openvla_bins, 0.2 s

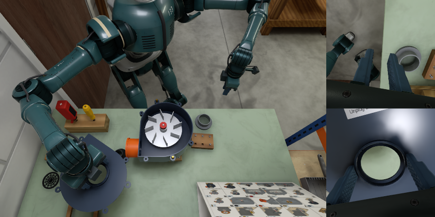R -217 209 597, 1 50 87, 54 -73 42, 77. L 292 -87 869, 0 49 87, -18 86 -48, 24. Base. Camera 1635, -1 -50 -87

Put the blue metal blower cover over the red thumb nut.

144 108 122 128 108 93 156 128 128 128 128 128 128 55 128 128 128
